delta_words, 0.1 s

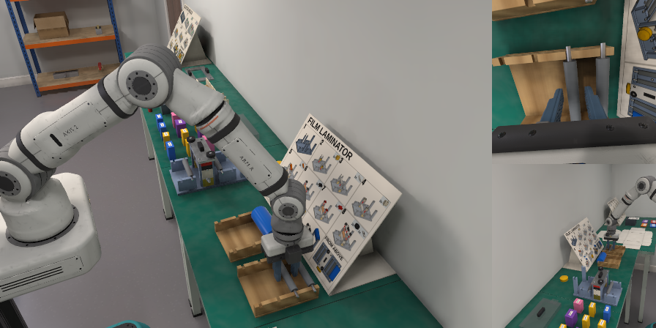R 77 750 665, 0 100 0, 94 0 33, 33. Base. Camera 789, -1 55 84, 100 3 0

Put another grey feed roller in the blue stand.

R right 0 close 23
